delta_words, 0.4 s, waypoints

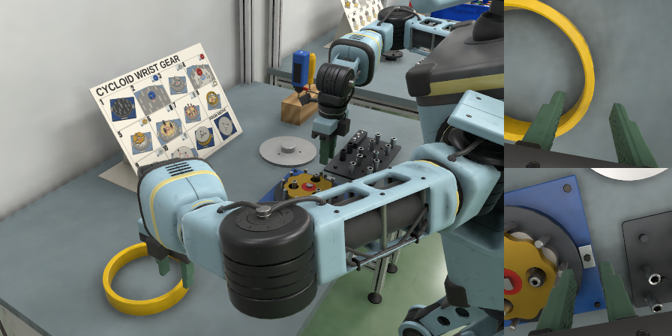R 190 605 989, 0 100 0, 54 0 84, 26. L -144 622 599, 0 100 0, 84 0 -55, 47. Base. Camera 688, 0 54 84, 100 0 0

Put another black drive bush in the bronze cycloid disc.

R right 63 down 9 away 101 tipaway 0 L right 0 B500500500
